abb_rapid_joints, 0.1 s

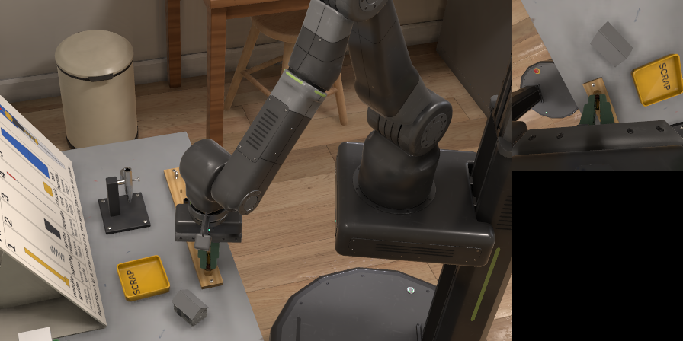R joints -46 38 101 0 42 -49, 404 258 841, 0 -1 -100, 100 8 0, 7. Torso joints 419. Camera 308 1238 1991, 2 -73 -69, -100 -7 5
MoveAbsJ [-45.6,37.9,100.8,-0.2,41.6,-49.1], vmax, fine, tool0;
g_MoveTo 6.9;
Set_torso [418.6];

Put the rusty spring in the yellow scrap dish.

MoveAbsJ [-45.5,35.2,100.0,-0.2,45.1,-49.2], vmax, fine, tool0;
g_MoveTo 0.0;
